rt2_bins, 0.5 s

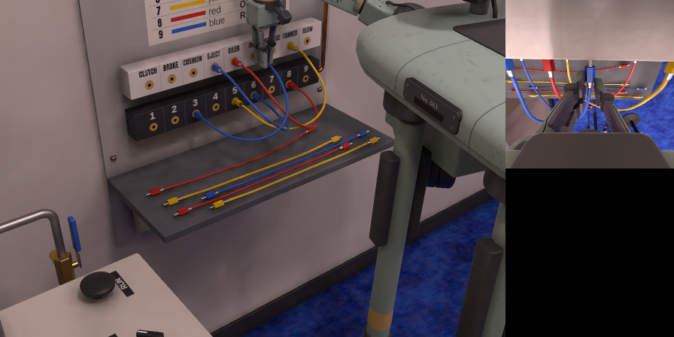R 765 110 1045, 3 1 -100, 28 -96 0, 14. Base. Camera -605 657 1637, 80 -30 -53, -35 -94 -1

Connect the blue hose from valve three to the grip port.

0 136 130 128 128 128 129 255 128 128 128
